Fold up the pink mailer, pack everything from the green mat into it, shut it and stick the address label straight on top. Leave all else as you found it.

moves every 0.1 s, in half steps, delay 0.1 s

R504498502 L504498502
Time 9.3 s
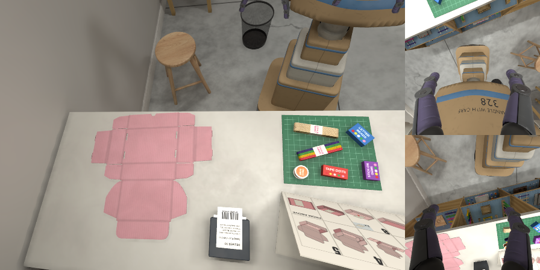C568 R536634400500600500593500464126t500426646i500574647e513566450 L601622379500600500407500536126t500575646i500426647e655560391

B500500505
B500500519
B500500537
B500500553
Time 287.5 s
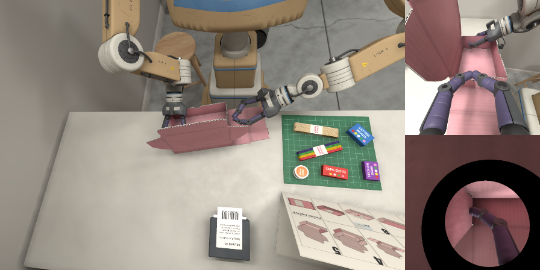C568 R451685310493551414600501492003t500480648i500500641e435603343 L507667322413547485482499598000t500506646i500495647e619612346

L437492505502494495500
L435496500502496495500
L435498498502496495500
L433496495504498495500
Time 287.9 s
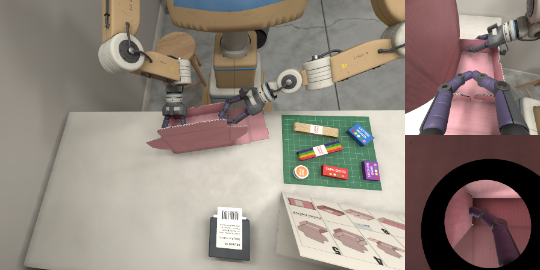C568 R451685310493551414600501492003t500480648i500500641e435603343 L495666322416551482478498597000t500506646i500495647e610614342

L433496493504498495500e431498474
L433496493504498495500
L433496493502496495500
L433498493503496493500e428518501
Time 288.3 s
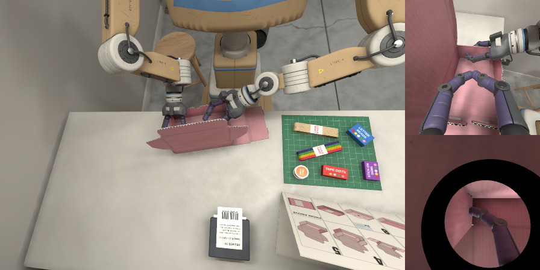C568 R451685310493551414600501492003t500480648i500500641e435603343 L481666320418554483476495597000t500506646i500495647e596614337

L432502490505496493500e425528511
L433506488507496494500e423528517
L435508485505496493500e418520517
L439508484505496493500e420512518
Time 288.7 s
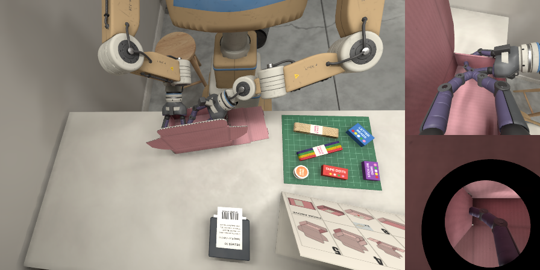C568 R451685310493551414600501492003t500480648i500500641e435603343 L467667317420558483474493596000t500506646i500495647e580619338

L443506486505496493500e422506518
L452504486504496495500
L459502489
L477500492501498498500
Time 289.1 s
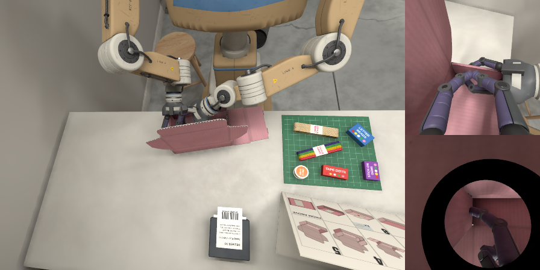C568 R451685310493551414600501492003t500480648i500500641e435603343 L456670314423562483471490595000t500506646i500495647e565620342

hold
hold
hold
hold
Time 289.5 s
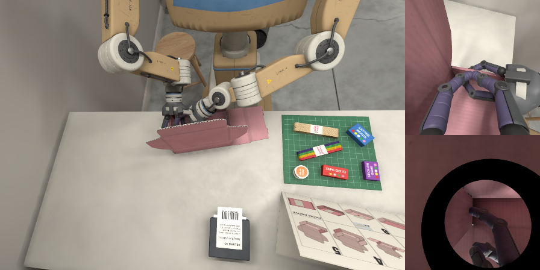C568 R451685310493551414600501492003t500480648i500500641e435603343 L454670313424562483471490595000t500506646i500495647e561619342

hold
L504496502
hold
L504496502
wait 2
Rt500511496i500491496 L499498502t500487493i500520489
Ri500492496 L494500499t500489495i500518491
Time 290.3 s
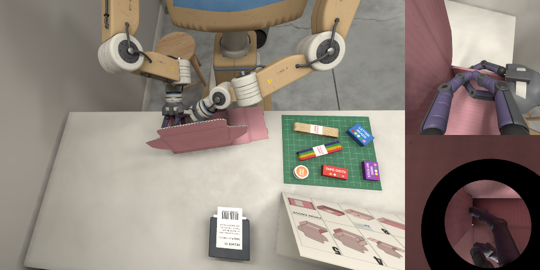C568 R451685310493551414600501492003t500480648i500500641e435603343 L454670313424562483471490595000t500506646i500495647e561619342

Ri500493497 L488502497499500502500i500517492
Rt500510497i500494497 L487504494t500490495i500516492
L487506494t500491496i500515493
L489506495i500514493
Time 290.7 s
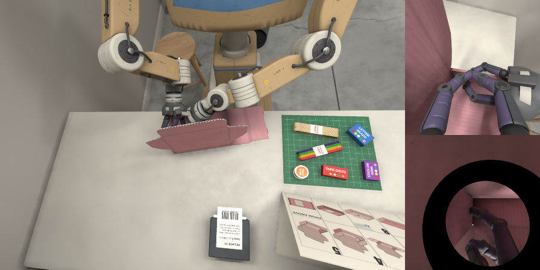C568 R451685310493551414600501492003t500480648i500500642e435603343 L452671312423562483471490595000t500506646i500495647e558619343

L493506497
L496504500t500491496
L500502500i500513494
L504500502500498500500t500492496
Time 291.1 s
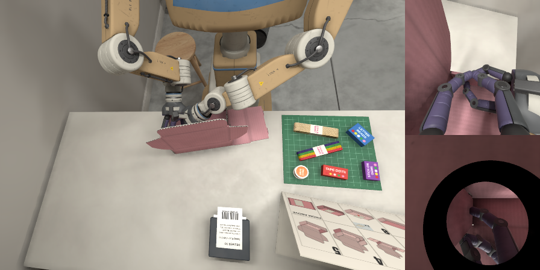C568 R451685310493551414600501492004t500480648i500501642e435603343 L449672311423562483471490595000t500506646i500495647e555618344

hold
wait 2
Rt500509497i500494498
R505496504
hold
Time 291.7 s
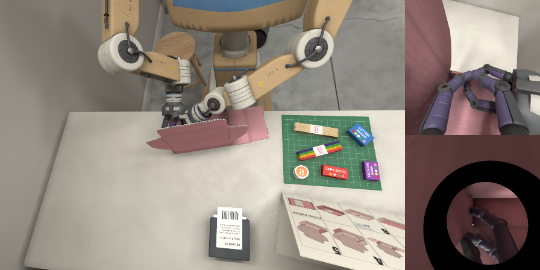C568 R451685310493551414600501492004t500480648i500501642e435603343 L450673311423562482470490595000t500506646i500495647e555618344

R505496504i500493497
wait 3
L502500501
L502504501
L503510503
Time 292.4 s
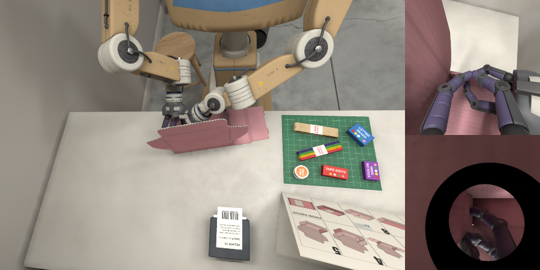C568 R451685310493551414600501492004t500480648i500501642e435603343 L450673311423562482470490595000t500506646i500495647e555618344

L503512503
L503516503
L502518505
L504520506
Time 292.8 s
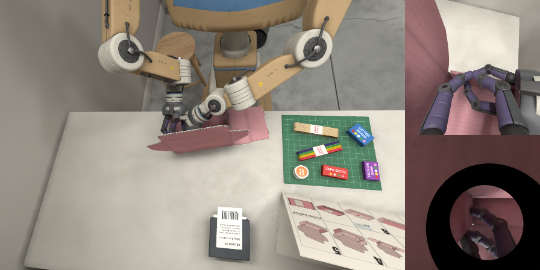C568 R451685310493551414600501492004t500480648i500501642e435603343 L449674311423561482470490595000t500507646i500496646e554619345

L504522506
Le491496500
L503522508
hold
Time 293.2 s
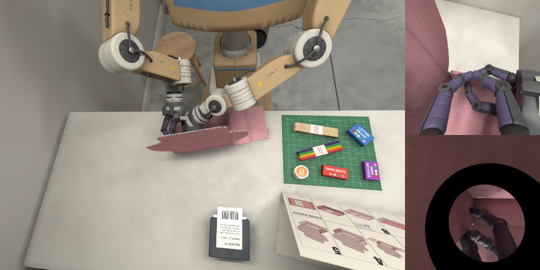C568 R451685310493551414600501492004t500480648i500501642e436603343 L449674310422560482470490595000t500508646i500497645e554619345

L505524509
hold
hold
hold
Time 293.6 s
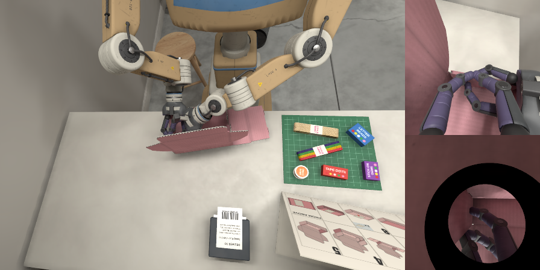C568 R451685310493551414600501492004t500480648i500501642e436603343 L449674310422560481470491595000t500508646i500497645e554618345

hold
hold
hold
Rt500514494i500484490
Rt500522491i500476483
Rt500523490i500475482
Ri500475482
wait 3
Rt500519492i500482488
Rt500516494i500485491
Rt500514495i500488493
Rt500512496i500490494
Rt500511496i500492495
Ri500493496
Ri500494497
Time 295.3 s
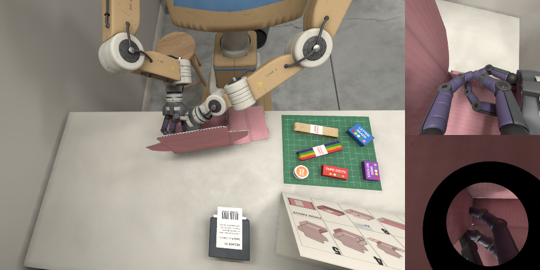C568 R451685310493551414600501492004t500480648i500500642e436603343 L449674310422560481470490595000t500508646i500497645e554618345

Rt500510497i500495498 L505526509e488494503
L505530509
Ri500494497 L505532509
Le488498503
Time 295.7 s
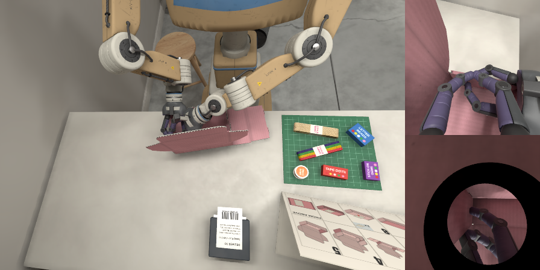C568 R451685310493551414600501492004t500480648i500500642e436603343 L449674310422559481470490595000t500508646i500497645e554617344

L507534509
hold
Li500510497
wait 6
L507534509
hold
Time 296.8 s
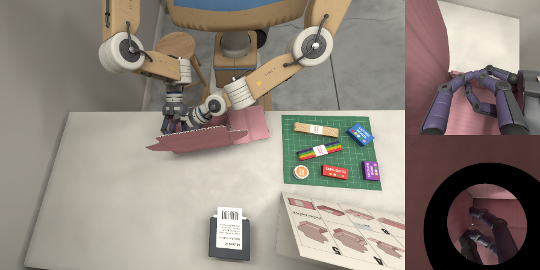C568 R451685310493551415600501492004t500479648i500500642e436603343 L449675310421559481470490595000t500508646i500497644e554617344

hold
Rt500501500i500504503
Rt500501500i500506503
Rt500501500i500508504
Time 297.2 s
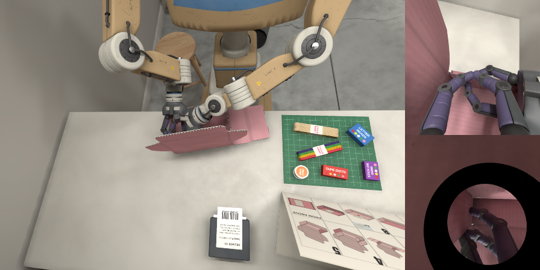C568 R451685310493551414600501492005t500479648i500501643e436603343 L449675310421559481470490595000t500508646i500498644e554617344

Ri500506503
Rt500502499i500502501
Ri500499500
Ri500498499
Rt500502500
Rt500501500
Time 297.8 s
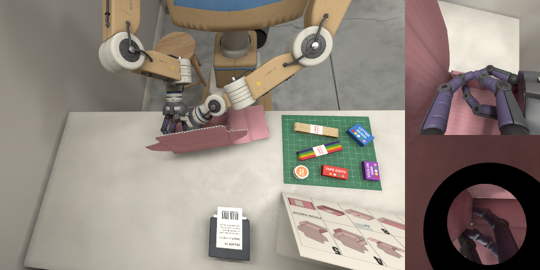C568 R451685310493551414600501492013t500476649i500506646e436603343 L449675310421559481470490595000t500508646i500498644e554617344

Ri500499500
hold
Rt500501500
L509532510
L513522516
Rt500501500 L519510521503502488500
L528498525e526510496
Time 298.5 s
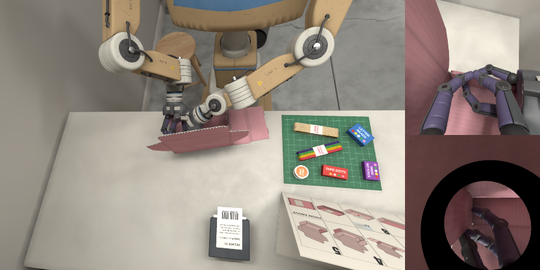C568 R451685310493551414600501492012t500477649i500506646e436603343 L450674311422560481470490595000t500508646i500496646e555617343

Ri500501500 L539488521
L549480522e555526498
L553470519499502502500
L557476518497504503500e565524502
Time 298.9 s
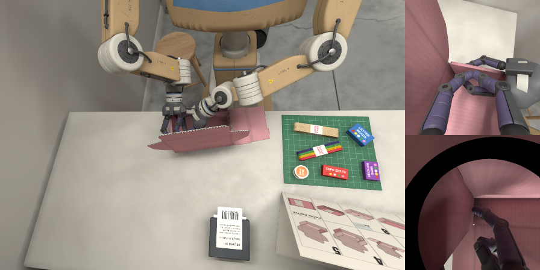C568 R451685310493551414600500492013t500477649i500507646e435603343 L457672315424563483470491595000t500507646i500496647e563620342

L561482516494504504500
Ri500501501 L563488515495504507500
L565490515495504507500
L565490515495504507500
